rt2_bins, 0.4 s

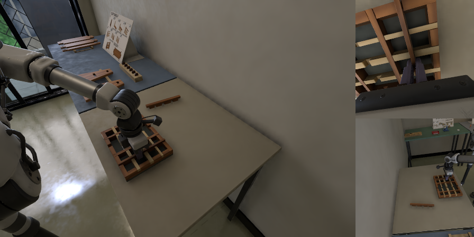R 509 101 36, -1 0 -100, -4 -100 0, 7. Base. Camera 391 -282 542, 46 59 -67, 78 -62 -1

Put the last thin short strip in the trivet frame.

0 128 129 125 128 128 128 255 128 128 128
